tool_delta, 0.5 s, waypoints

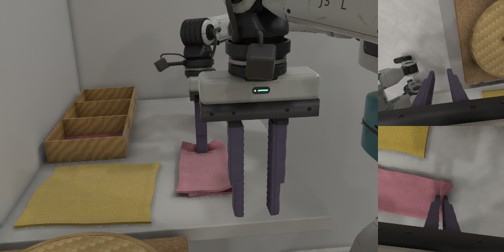R 14 356 852, 0 99 -12, -2 12 99, 8. L 71 261 434, 0 100 0, -100 0 -2, 32. Base. Camera 373, -2 34 94, 100 5 0

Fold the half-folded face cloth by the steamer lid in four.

R500498504499500500492 L500500500 B500500500
